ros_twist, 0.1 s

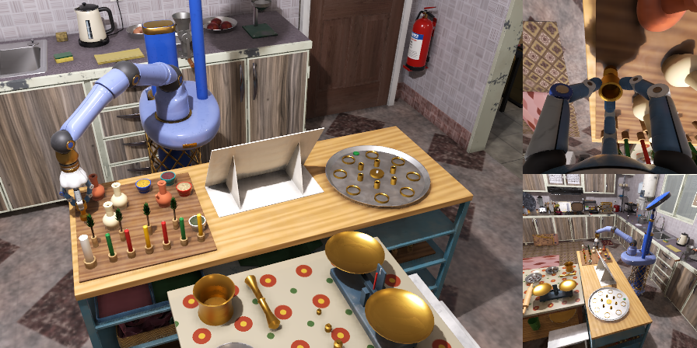R 521 -394 81, 0 0 -100, 38 93 0, 29, tips 0 -22 146, 20 12 146, -20 11 146. Base. Camera 1967 -162 1176, -77 23 -59, 28 96 0

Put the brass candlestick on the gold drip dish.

twist: {linear: {x: 0.003, y: 0.025, z: 0.066}, angular: {x: 0.00, y: 0.00, z: 0.04}}
gripper: {position: 0.014}
thumb: {thumb_x: 0.000, thumb_y: 0.000, thumb_z: 0.000}
index: {index_x: 0.000, index_y: 0.000, index_z: 0.000}
middle: {middle_x: 0.000, middle_y: 0.000, middle_z: 0.000}
cmd_vel: {linear: {x: 0.000, y: 0.000}, angular: {z: 0.00}}
